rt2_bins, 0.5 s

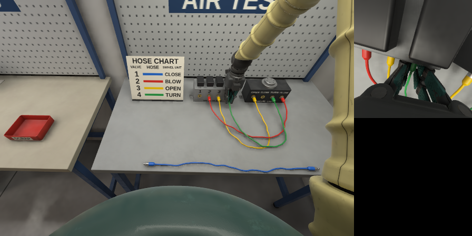R 775 -268 910, -1 0 -100, 0 -100 0, 15. Base. Camera 125 1 1522, 64 1 -77, 2 -100 0

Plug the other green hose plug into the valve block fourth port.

0 132 127 128 127 125 129 239 128 128 128
